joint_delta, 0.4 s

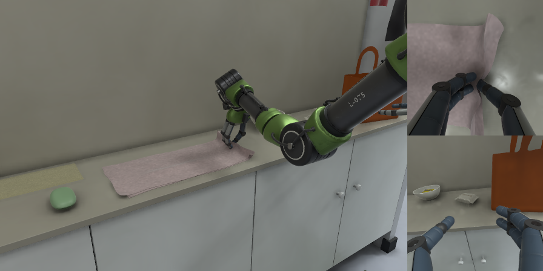R joints 57 -6 117 83 -101 29, 480 -430 112, 97 0 -24, 0 -100 0, 72, tips 0 -45 145, 12 44 147, -12 44 147. L joints -3 36 74 33 -96 96, 714 146 28, 21 11 -97, 0 -99 -11, 0, tips 0 7 147, 12 -6 148, -12 -9 147. Torso joints 556. Camera -109 766 436, 80 -49 -35, -53 -85 -1

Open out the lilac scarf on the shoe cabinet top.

Rt500500500i500500500m500500500 L478510512495493529500t500480489i500516492m500514493
